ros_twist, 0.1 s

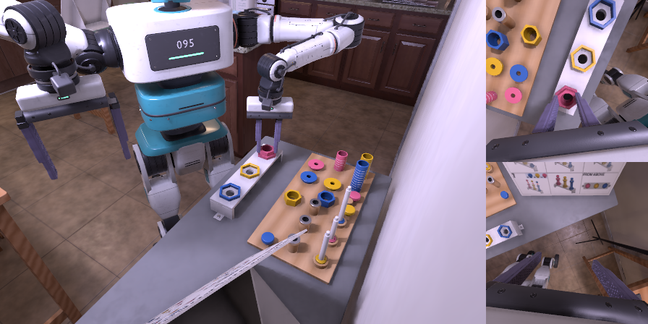R 393 -299 247, 0 0 -100, 0 -100 0, 128. L 310 176 69, 0 0 -100, -49 -87 0, 41. Base. Camera 960 -245 626, -69 36 -62, 46 89 0

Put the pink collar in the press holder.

right_twist: {linear: {x: 0.000, y: 0.000, z: 0.000}, angular: {x: 0.00, y: 0.00, z: 0.00}}
right_gripper: {position: 0.128}
left_twist: {linear: {x: 0.000, y: 0.000, z: 0.000}, angular: {x: 0.00, y: 0.00, z: 0.00}}
left_gripper: {position: 0.052}
cmd_vel: {linear: {x: 0.000, y: 0.000}, angular: {z: 0.00}}
